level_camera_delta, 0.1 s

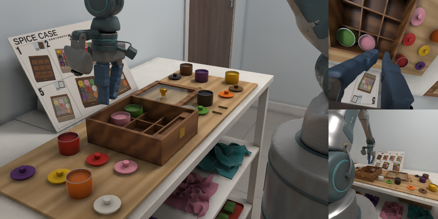R -158 341 836, -6 100 -7, -51 -9 -85, 13. Base. Camera 1270, 0 41 91, 100 0 0

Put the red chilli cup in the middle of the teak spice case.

R461495466500500499500 B500500500
